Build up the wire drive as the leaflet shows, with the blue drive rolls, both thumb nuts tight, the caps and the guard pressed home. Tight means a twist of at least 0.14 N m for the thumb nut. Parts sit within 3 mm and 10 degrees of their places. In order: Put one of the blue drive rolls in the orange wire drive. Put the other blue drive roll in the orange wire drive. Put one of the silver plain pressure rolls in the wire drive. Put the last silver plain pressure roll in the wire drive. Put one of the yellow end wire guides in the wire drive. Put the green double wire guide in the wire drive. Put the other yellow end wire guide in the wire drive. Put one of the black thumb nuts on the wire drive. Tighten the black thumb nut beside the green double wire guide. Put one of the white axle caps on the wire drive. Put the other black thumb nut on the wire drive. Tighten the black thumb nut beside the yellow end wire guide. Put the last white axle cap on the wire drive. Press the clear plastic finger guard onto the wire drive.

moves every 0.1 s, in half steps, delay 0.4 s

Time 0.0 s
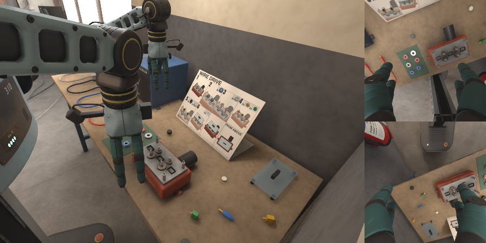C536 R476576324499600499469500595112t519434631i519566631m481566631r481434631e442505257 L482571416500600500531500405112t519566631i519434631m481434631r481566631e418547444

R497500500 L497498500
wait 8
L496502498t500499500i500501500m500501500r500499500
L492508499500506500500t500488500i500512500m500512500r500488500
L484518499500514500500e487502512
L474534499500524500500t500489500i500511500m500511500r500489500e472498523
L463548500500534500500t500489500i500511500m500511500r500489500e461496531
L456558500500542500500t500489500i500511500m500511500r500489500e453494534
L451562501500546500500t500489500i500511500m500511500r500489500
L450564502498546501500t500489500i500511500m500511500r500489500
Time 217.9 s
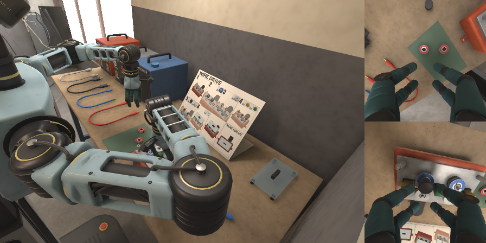C536 R492626373505599511416498555037t519474631i519527631m481521630r481479630e511564293 L451613442500600500502500400028t519522631i519478631m481479631r481522631e379568466

R482498498500396500500
R483498497500396500500
R484500495500396500500
R484500492500396500500
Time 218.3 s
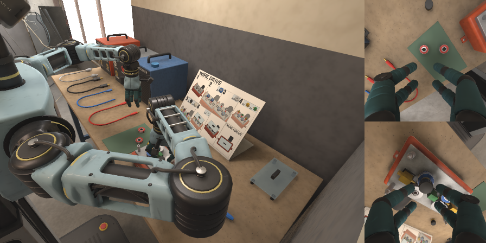C536 R490626374498599512400498504036t519474631i519526631m481525631r481475631e511565293 L451613442500600500503500400028t519522631i519478631m481479631r481522631e379568466

R484500492500396500500
R487500489501398502500
R489498488501398502500e502498513
R491498487500398500500
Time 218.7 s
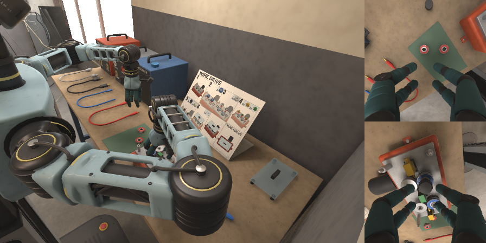C536 R487626373492599509414498448036t519474631i519526631m481526631r481474631e511565293 L451613442500600500503500400028t519522631i519478631m481479631r481522631e379568466

R492498486500396500500
R494498485500396500500
R498498484500396500500
R500500483500398500500
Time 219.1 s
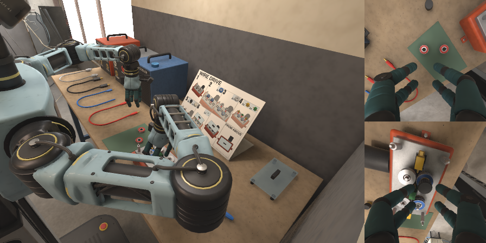C536 R486626371488599504450498413036t519474631i519526631m481526631r481474631e511566295 L451613442500600500503500400028t519522631i519478631m481479631r481522631e379568466

R501500484500398500500e502496513
R502500486500396500500
R503500488500396500500
R506500488500396500500
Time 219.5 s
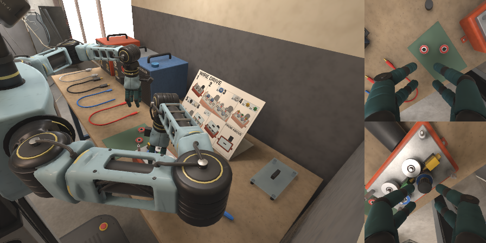C536 R485626368488599496513498401036t519474631i519526631m481526631r481474631e512566297 L451613442500600500503500400028t519522631i519478631m481479631r481522631e379568466

R509500489500398500500
R510498490500398500500
R510498490500396500500e500494507
R510498493500396500500
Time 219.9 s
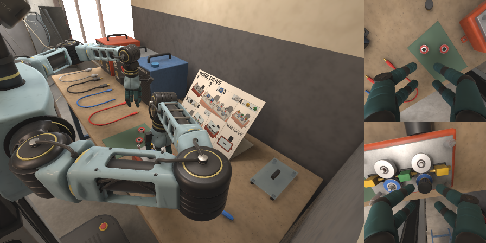C536 R486626366492599490565498424036t519474631i519526631m481526631r481474631e512565299 L451613442500600500503500400028t519522631i519478631m481479631r481522631e379568466

R511498495500396500500
R512498496500398500500
R514498499500398500500
R513500501500398500500
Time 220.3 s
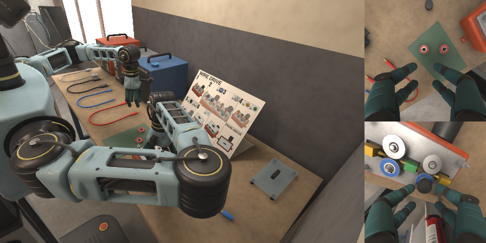C536 R488626365498599488594498465036t519474631i519526631m481526631r481474631e512565300 L451613442500600500503500400028t519522631i519478631m481479631r481522631e379568466

R512500503500396500500e499494496
R511500505500396500500
R510500507500396500500
R510500510500398500500
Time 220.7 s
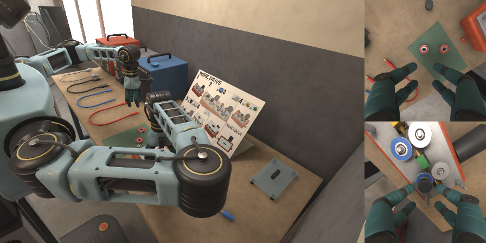C536 R491626365505599488598498522036t519474631i519526631m481526631r481474631e512565300 L451613442500600500503500400028t519522631i519478631m481479631r481522631e379568466

R508500511500398500500
R507504513502398499500
R504506512502400499500
R503508510502412499500e497500492
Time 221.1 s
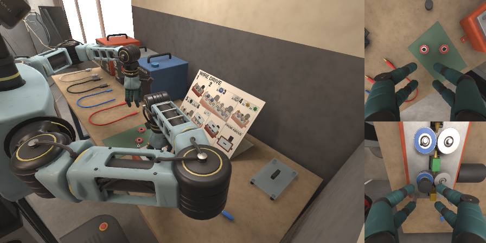C536 R493626367510599494564498577036t519474631i519526631m481526631r481474631e512565299 L451613442500600500503500400028t519522631i519478631m481479631r481522631e379568466

R500508507500430500500
R501506504500456500500
hold
hold
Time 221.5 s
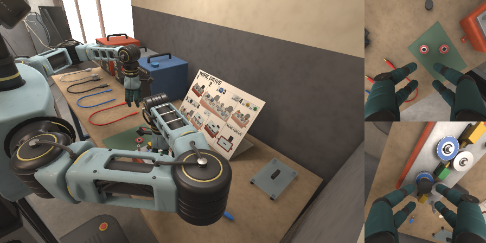C536 R494627369512599501514498599036t519474631i519526631m481526631r481474631e512565297 L451613442500600500503500400028t519522631i519478631m481479631r481522631e379568466

hold
hold
hold
Rt500511500i500488500m500489500r500511500
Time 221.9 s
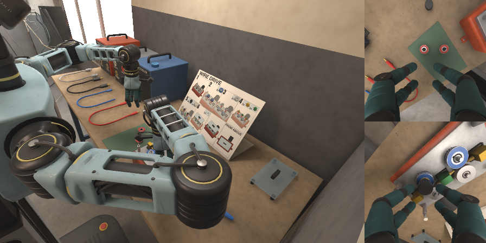C536 R494628370512599503495498600036t519474631i519526631m481526631r481474631e512565296 L451613442500600500503500400028t519522631i519478631m481479631r481522631e379568466

hold
Rt500511500i500489500m500489500r500512500
Rt500501499i500496498m500497499r500503499
Rt500505498i500489496m500494497r500506497
Rt500509496i500483493m500489495r500511495
hold
